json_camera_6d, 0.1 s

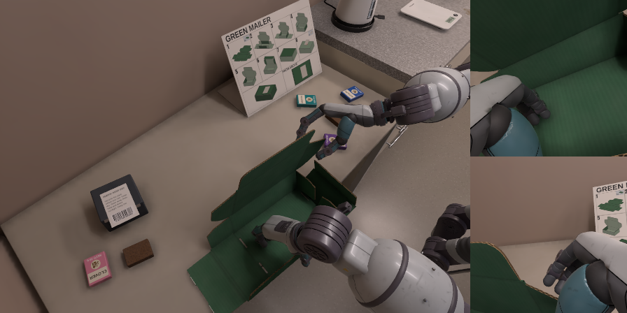R 206 -31 811, -57 76 31, -65 -65 39, 46, tips 21 24 153, 30 92 154, 6 90 154. L 133 247 802, 18 69 70, 77 35 -53, 98, tips 22 2 153, 30 -116 155, 6 -117 154. Base. Camera 1628, 0 -59 -81
{"right": {"position": [0.206, -0.031, 0.811], "rotation": [-0.494, -0.023, -0.869, -0.653, -0.650, 0.388], "gripper": 0.046, "thumb": [0.021, 0.024, 0.153], "index": [0.030, 0.092, 0.154], "middle": [0.006, 0.090, 0.154]}, "left": {"position": [0.133, 0.247, 0.802], "rotation": [0.609, -0.638, 0.471, 0.773, 0.346, -0.531], "gripper": 0.098, "thumb": [0.022, 0.002, 0.153], "index": [0.030, -0.116, 0.155], "middle": [0.006, -0.117, 0.154]}, "base": [0.000, 0.000, 0.000]}

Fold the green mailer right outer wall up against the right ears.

{"right": {"position": [0.238, -0.056, 0.833], "rotation": [-0.506, -0.025, -0.862, -0.654, -0.640, 0.403], "gripper": 0.047, "thumb": [0.021, 0.024, 0.153], "index": [0.030, 0.092, 0.155], "middle": [0.005, 0.090, 0.154]}, "left": {"position": [0.136, 0.263, 0.818], "rotation": [0.603, -0.643, 0.473, 0.759, 0.280, -0.588], "gripper": 0.105, "thumb": [0.022, 0.001, 0.153], "index": [0.030, -0.118, 0.155], "middle": [0.003, -0.130, 0.155]}, "base": [0.000, 0.000, -0.001]}
